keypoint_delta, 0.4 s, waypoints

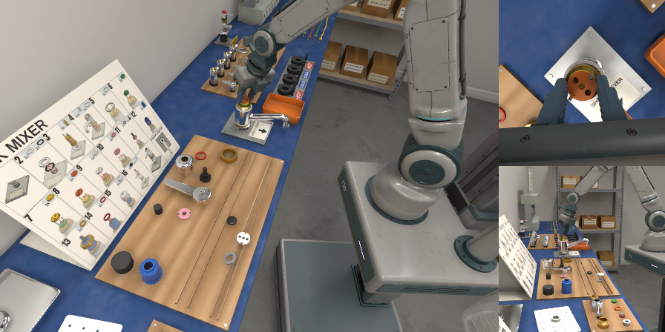R 32 523 750, -21 95 22, 85 7 52, 32. Camera 641, 6 75 66, 100 -9 0

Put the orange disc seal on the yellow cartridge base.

R500498500487500492513502507
